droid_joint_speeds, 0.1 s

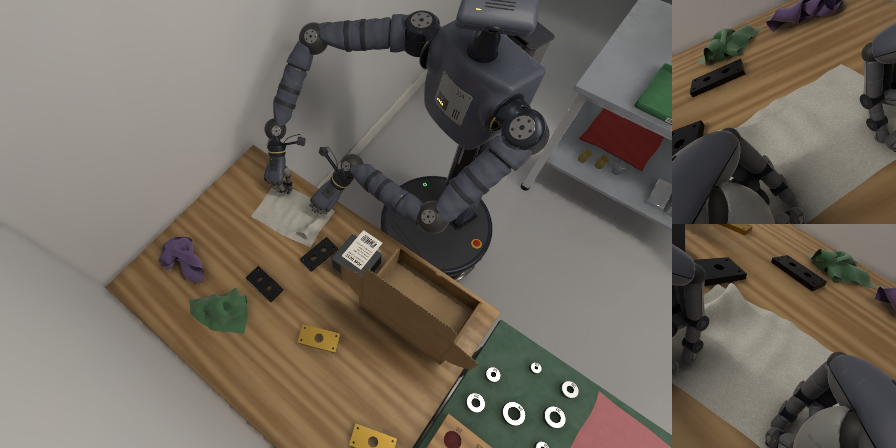R joints 86 41 -127 71 -24 23 130, 603 -214 14, -15 25 -96, 81 59 3, 0, tips 17 42 123, 17 54 125, 7 44 66, -10 41 58, -21 41 53. L joints 55 4 -86 81 14 -76 107, 549 -107 15, 11 -27 -96, -96 -29 -3, 0, tips 17 -38 124, 16 -57 125, 7 -43 74, -10 -40 66, -21 -39 60. Torso joints 733. Base. Camera 847 605 1386, -20 -40 -89, -84 54 -5

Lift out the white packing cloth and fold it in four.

[0.07, 0.02, -0.09, 0.00, -0.05, -0.09, 0.03, 1.00, 0.000, 0.000, 0.000, 0.000, 0.000, 0.000, 0.000, 0.000, 0.000, -0.002, -0.003, 0.011, -0.002, -0.013, 0.018, -0.01, 0.05, -0.01, 0.12, 0.02, -0.23, -0.01, 1.00, 0.000, 0.000, 0.000, 0.000, 0.000, 0.000, 0.000, 0.000, 0.000, 0.000, 0.000, 0.000, 0.000, 0.000, 0.000, 0.000, 0.000, 0.000, 0.00]
